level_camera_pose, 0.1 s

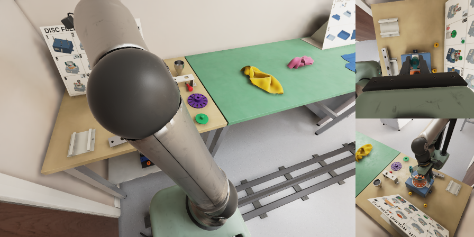R -260 296 432, -33 94 -10, -29 0 96, 21. Base. Camera 485, 0 79 62, 100 0 0
R435574358467594490471500596021 B500500500

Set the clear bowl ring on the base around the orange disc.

R435575358467594490471500596000
